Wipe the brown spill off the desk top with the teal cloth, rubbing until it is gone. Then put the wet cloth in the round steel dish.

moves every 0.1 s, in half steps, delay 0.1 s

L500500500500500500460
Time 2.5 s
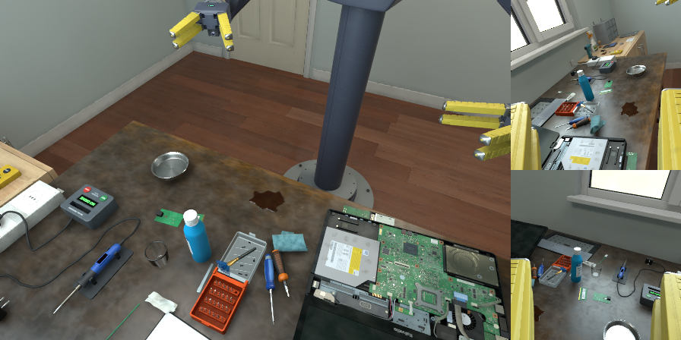C546 R467581442485515402401500516110e462613575 L596594368400507502504519598110e707597436

L492504500504496501460
L482510500508490500460
L469516500511484502500
L461520499513480502460
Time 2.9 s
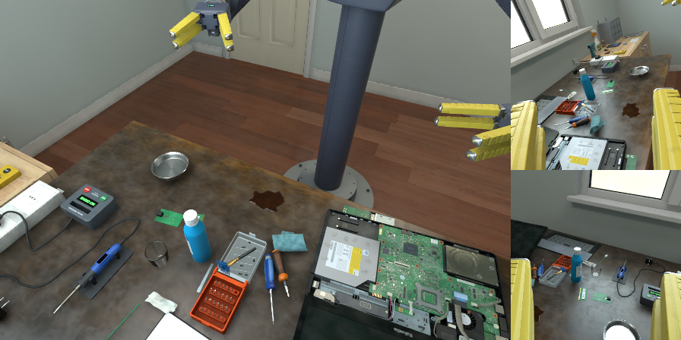C546 R467581442485515402401500516110e462613575 L594596368400507498499515599095e707598436

L453524499515480501460
L449524500515480501464
L447528500512478500500
L447530500514478499500
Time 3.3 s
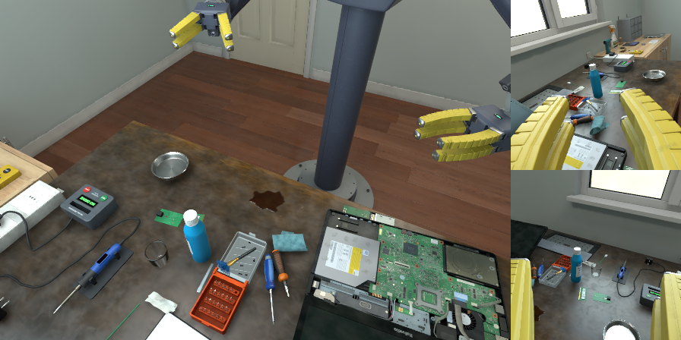C546 R467581442484515402401500516110e462613575 L582602368402507483483504598040e703602437

L447528500514478499500
L449526500514478497500
L453522501512480498500
L464516501510486498500
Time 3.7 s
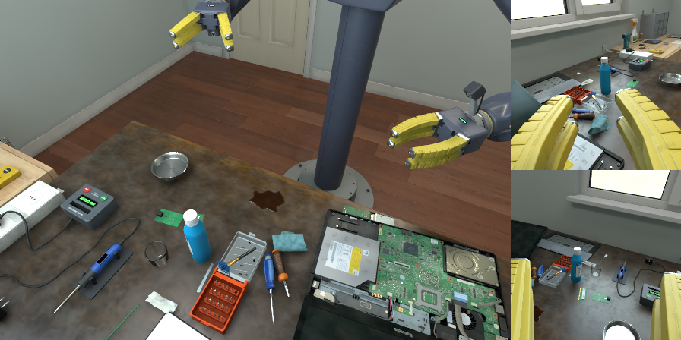C546 R467581442484515402401500516110e462613575 L571607368406510469468495595040e702594428

L474514501508488498500e492398420
L481514498506488497500e485420436
L481518496507488496500
L471520498511486496500
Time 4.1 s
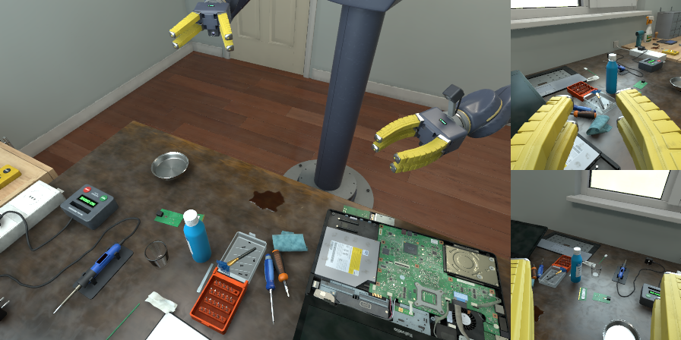C546 R467581442484515402401500516110e462613575 L566610368409513461460490591040e699579415

L461524499513484493500
L455526499515482491500
L451530499516480489500
L449532498518478486500
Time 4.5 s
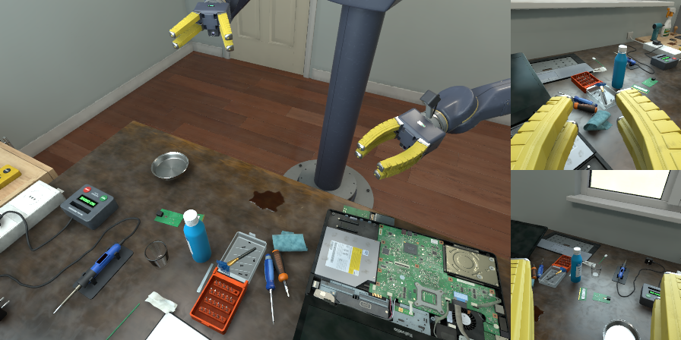C546 R467581442484515402401500516110e462613575 L558614367414520453450484585040e692577408

L447534498520478486500
L447534498521480484500
L447534498521480484500
L448532496519478482500
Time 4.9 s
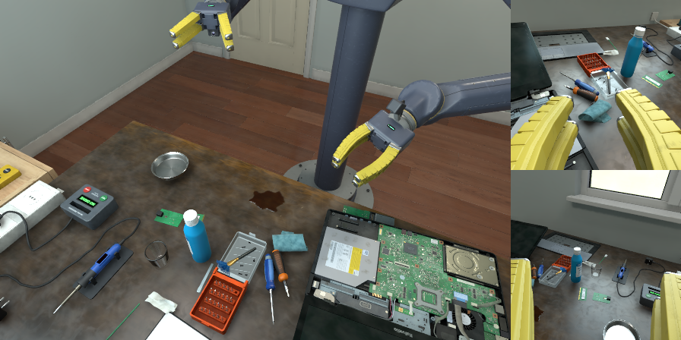C546 R467581442484515402401500516110e462613575 L546622367426537444434479572040e674581400

L450534495521478482500
L450536494521480482500
L451536491520480480500
L451536491520478478500
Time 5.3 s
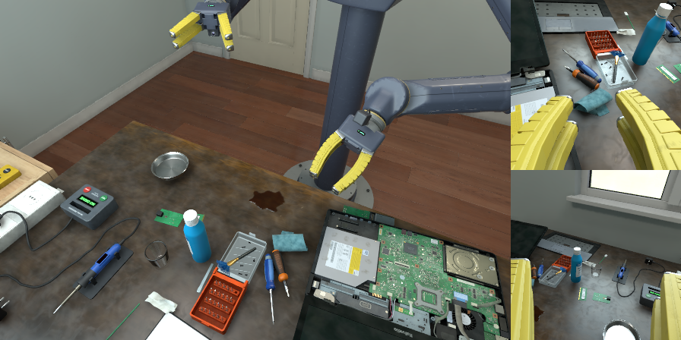C546 R467581442484515402401500516110e462613575 L536629366439552441423479560040e660585397

L453538491522478477500
L455540488522476477500
L458538486520476476500
L463536487520476476500
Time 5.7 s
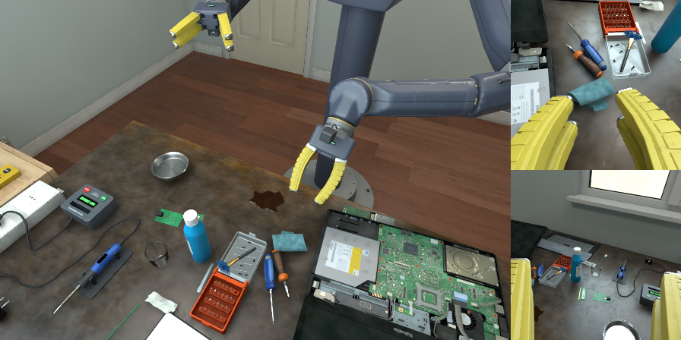C546 R467581442484515402401500516110e462613575 L526638363461572442410485542040e635587395

L469532488520476476500
L475528489520476476500
L480524490520476476500
L486514492515480481500
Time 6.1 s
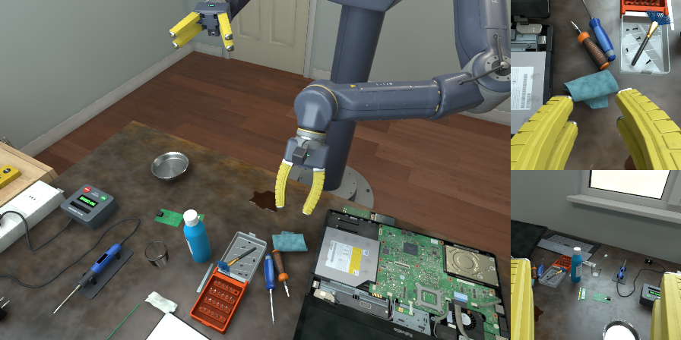C546 R467581442484515402401500516110e462613575 L520644360484584449403497525040e615587396

hold
hold
hold
L500502498
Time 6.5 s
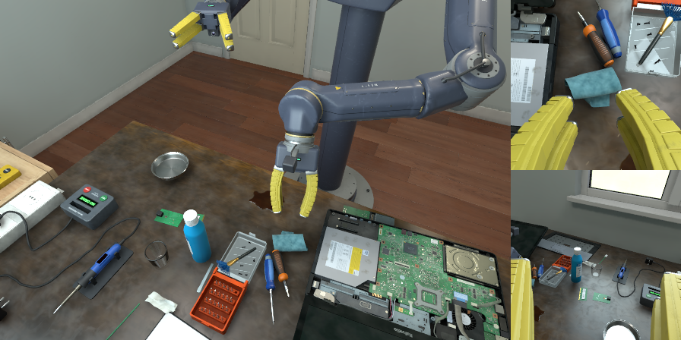C546 R467581442485515402401500516110e462613575 L519645360490586451402500520040e611586397

L497512486
L494524471
L492540459
L491550455500500500500
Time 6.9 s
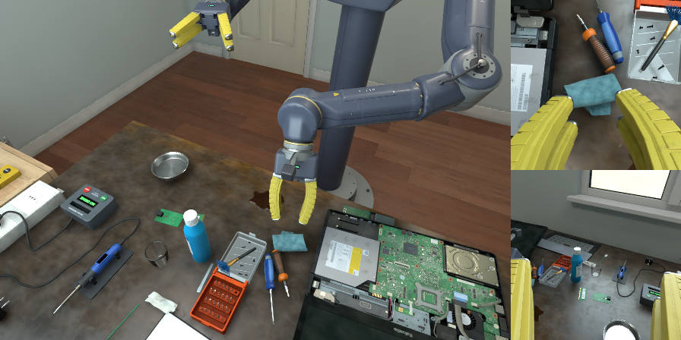C546 R467581442484515402401500516110e462612575 L518648356490587451402500520040e610586398

L495554464
L496550480
L500542492
L500536498
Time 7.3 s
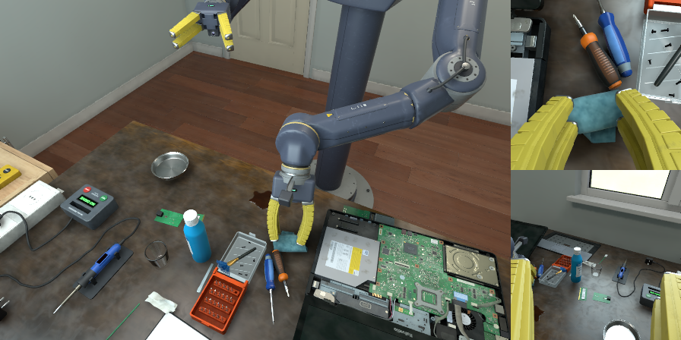C546 R467581442484515402401500516110e462613575 L518659349490587451402500520040e605589400

L500526500
L500520502
hold
L500514502
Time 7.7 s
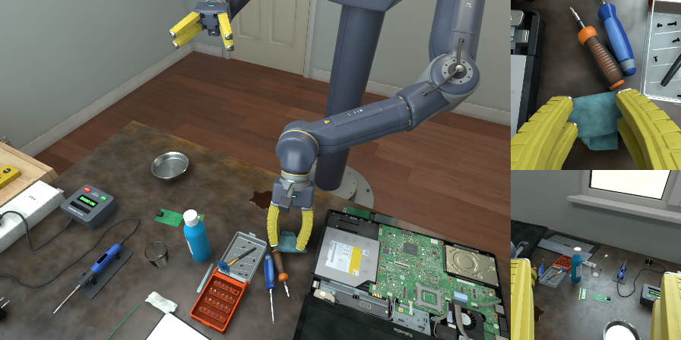C546 R467581442485515402401500516110e462612575 L518663349490586450402501520040e603591402

hold
hold
L500514502502500502490
L500514502500500502490
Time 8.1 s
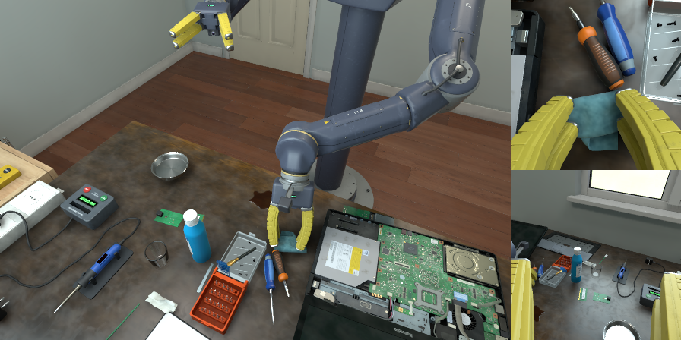C546 R467581442485515402401500516110e462612575 L517663349490586451402501520040e603591402

L500514502500500500490
hold
L500512502500500500490
L502512502500500502490
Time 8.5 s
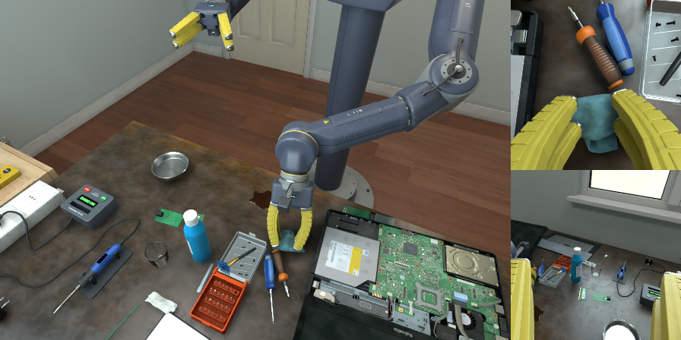C546 R467581442485515402401500516110e462612575 L517663349490586451402501520031e603591402

L502512502500500502490
L502512502500500500490
L500512502502500500490
L502510502502498500491
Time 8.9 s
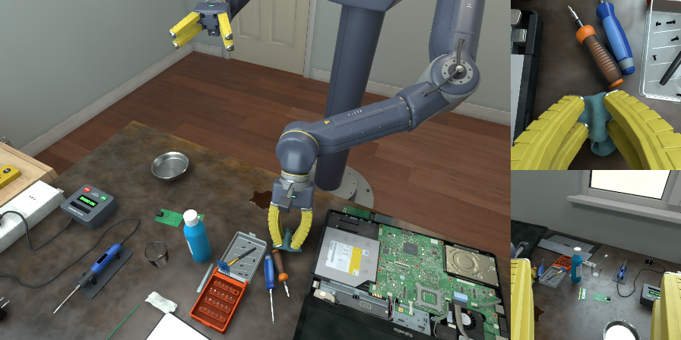C546 R467581442485515402401500516110e462612575 L517663349490587451402500521015e603591402

L502510500500498500492
L502510500500500500495
L502508500500500500495
L502508500
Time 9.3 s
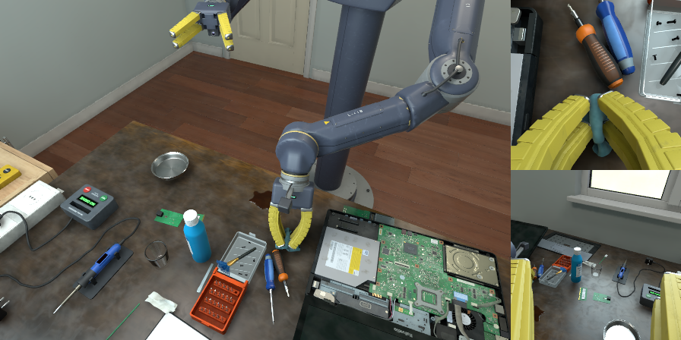C546 R467581442485515402401500516110e462612575 L517663349490587451402500520005e603591402

hold
hold
L500500502
L499484506
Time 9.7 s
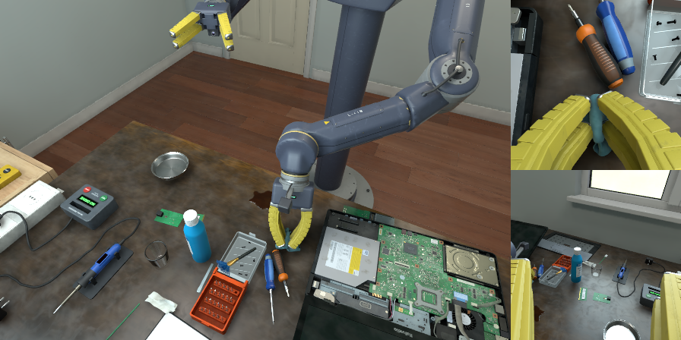C546 R467581442485515402401500516110e462612575 L517663349490587451402500520005e603591402

L496464513502504500500
L492444522507510496500
L487444537513516493500
L477456560517522493500
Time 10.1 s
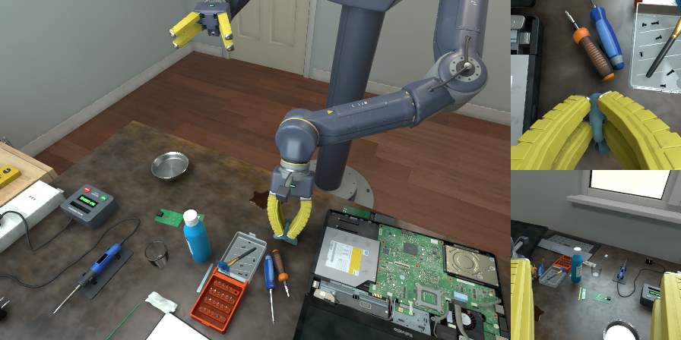C546 R467581442485515402401500516110e462612575 L516654354489589456404501526005e606588399

L472478575519524492500
L468502584519522492500
L469518581517522493500
L471524579517522493500
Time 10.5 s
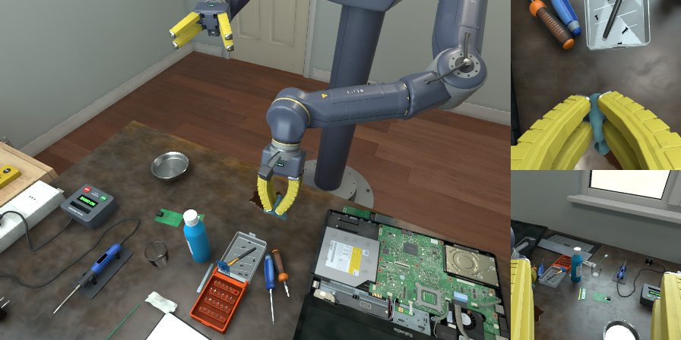C546 R467581442485515402401500516110e462612575 L509653371487594469409502542005e602587400

L475522568515518495500
L479518557513516495500
L487512537507510496500
L495506517504504499500
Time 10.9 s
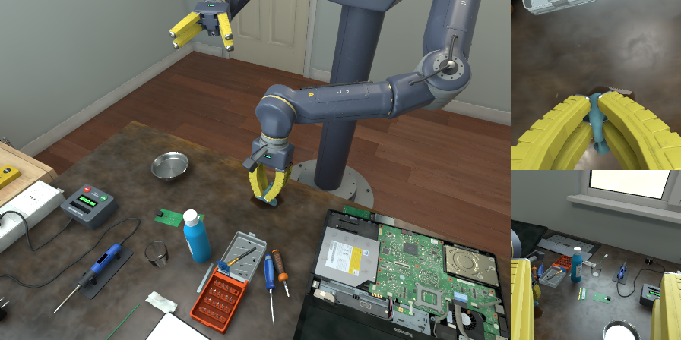C546 R467581442484515402401500516110e462612575 L505657382488597478414501552005e598589403

hold
hold
L498498498500502500500
hold
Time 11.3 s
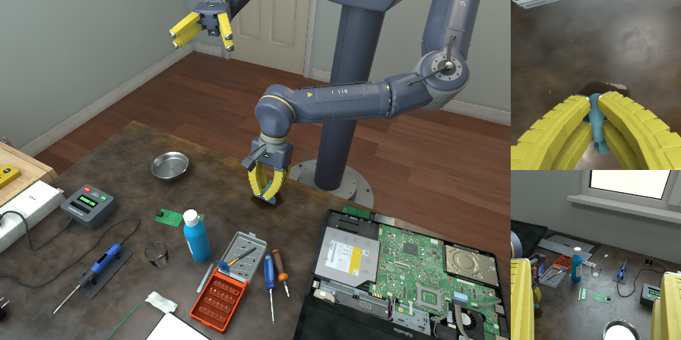C546 R467581442485515402401500516110e462612575 L505657383487597479415500552005e598590403

L500500500
hold
hold
hold
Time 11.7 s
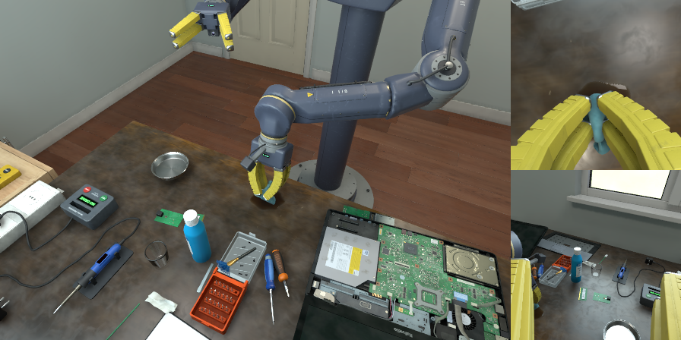C546 R467581442485515402401500516110e462612575 L505657383487597479415500553005e598590403

hold
hold
hold
hold
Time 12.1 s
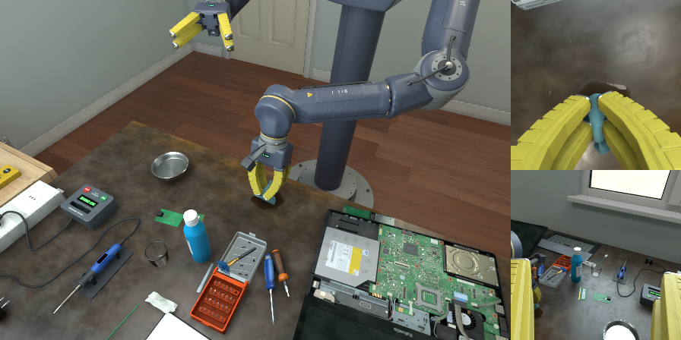C546 R467581442485515402401500516110e462612575 L505657383487597479415500553005e598590403

hold
hold
hold
L500514500
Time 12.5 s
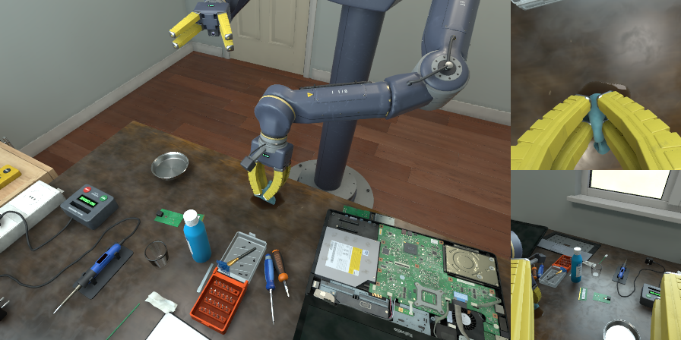C546 R467581442485515402401500516110e462612575 L505657383487597479415500553005e598590403

L500528500
L500536500
L500532500
L500526500
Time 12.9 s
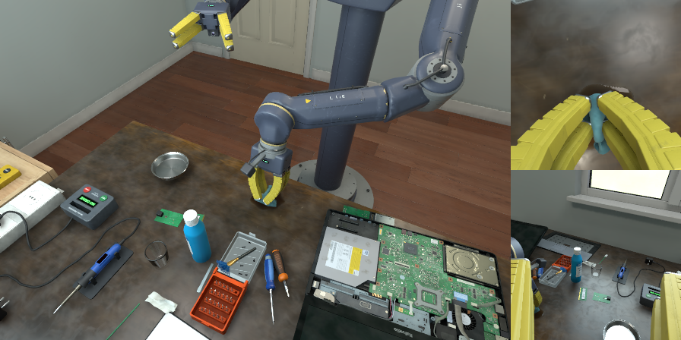C546 R467581442485515402401500516110e462612575 L505663383487597479415500553005e597592405

L502518500
L503512495
L507510493
L514508499
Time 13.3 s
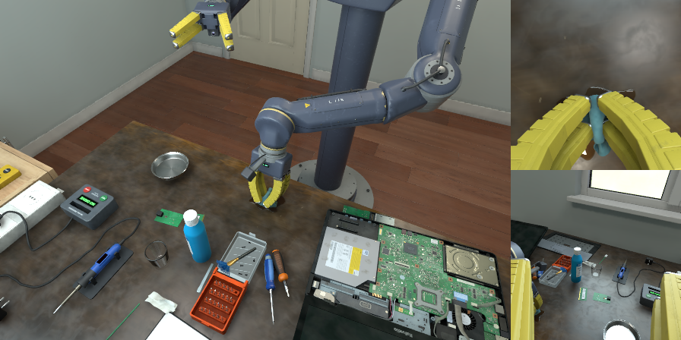C546 R467581442485515402401500516110e462612575 L505665383487597480415500553005e597593406

L516508507
L505510515
L491510518
L474510515
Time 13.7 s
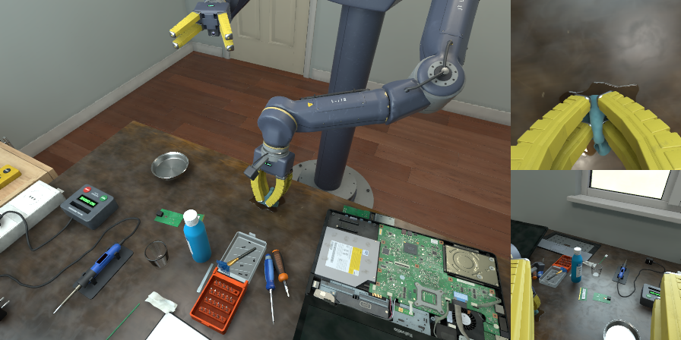C546 R467581442485515402401500516110e462612575 L506665384487597479415500553005e598593406

L466508505
L475508485
L495508466
L523508463
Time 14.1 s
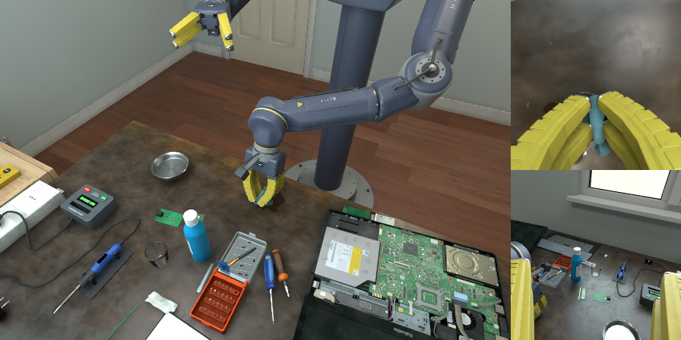C546 R467581442484515402401500516110e462612575 L501665383488597480415500553005e593593407

L544508473
L553508502
L545508532
L514508550
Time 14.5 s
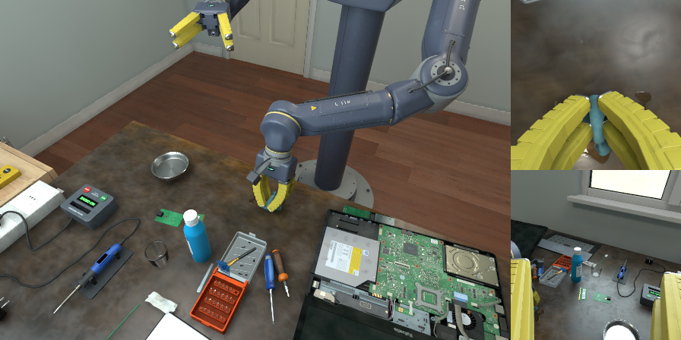C546 R467581442485515402401500515110e462612575 L509665380487597479415500553005e600593404

L476510554
L442510536
L429508510
L449508467
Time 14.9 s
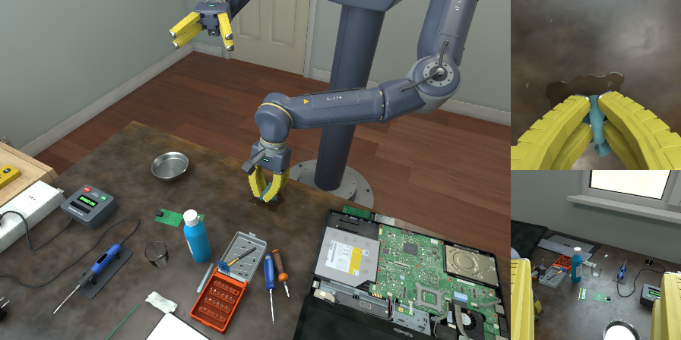C546 R467581442484515402401500516110e462612575 L501665388488597479415500553005e593594408

L485506436
L531506431
L562508453
L579508497
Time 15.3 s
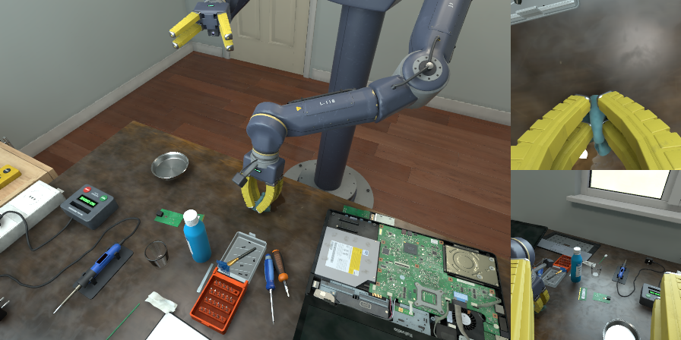C546 R467581442484515402401500516110e462612575 L502665377487597480415500553005e591591408

L571508539
L528508568
L480510575
L439510555
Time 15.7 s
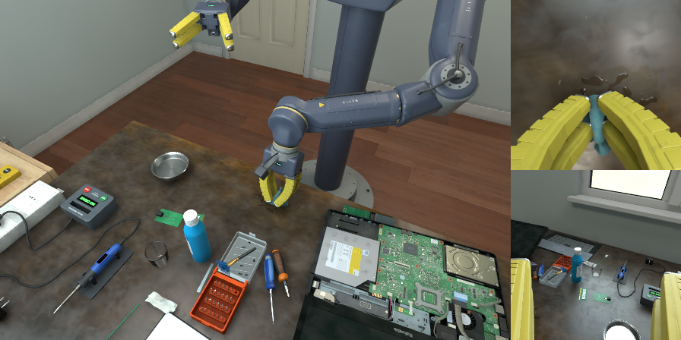C546 R467581442485515402401500515110e462612575 L510665387487597479415500553005e603595404

L419508522
L424508474
L447508437
L501506422
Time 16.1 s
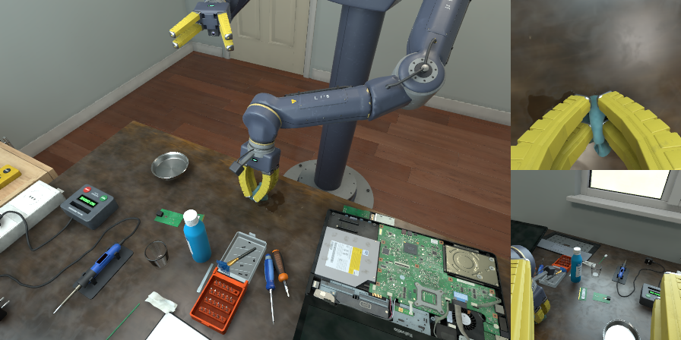C546 R467581442484515402401500516110e462612575 L497665386488597480415500553005e590593409

L550506433
L583508457
L591508488
L576508534
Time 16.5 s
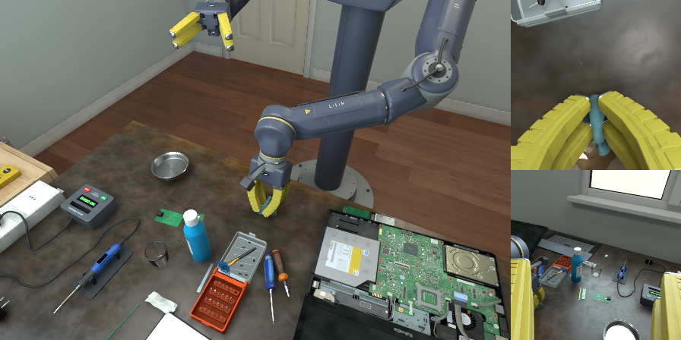C546 R467581442485515402401500515110e462612575 L506665375487597479415500553005e595592406

L550508568e557512489
L502510583
L459510573
L429508553
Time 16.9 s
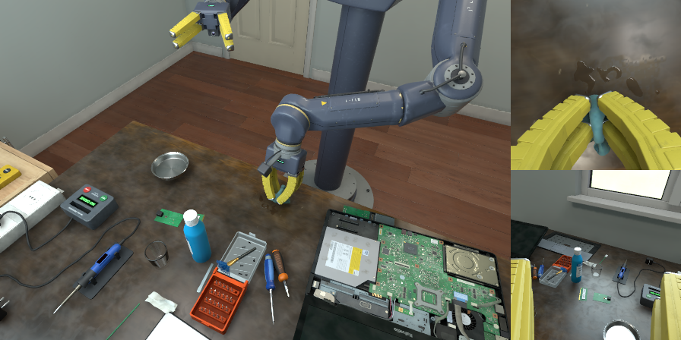C546 R467581442485515402401500515110e462612575 L513665387487597479415500553005e607594403

L417508522
L413508484
L425508451
L467506425
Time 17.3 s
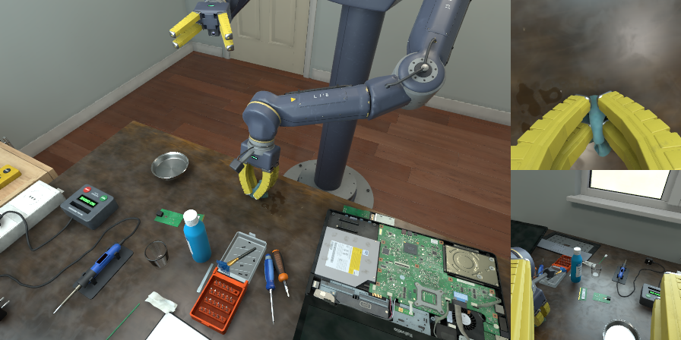C546 R467581442484515402401500516110e462612575 L496665389488597480415500553005e590593409

L518506415
L559506425
L578508452
R500500500 L591508486
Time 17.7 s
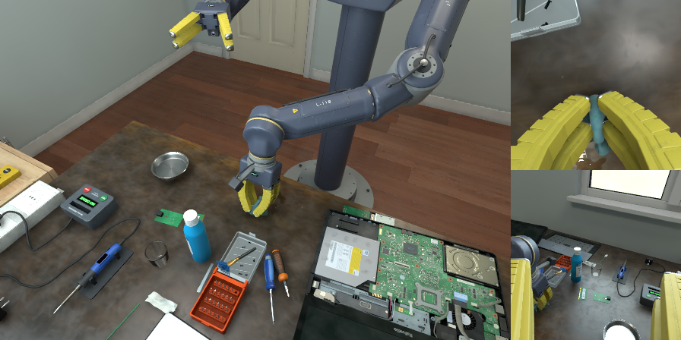C546 R467581442485515402401500516110e462612575 L502665374487597479415500553005e592591406

L591508517
L568510556
L539510582
L492510585
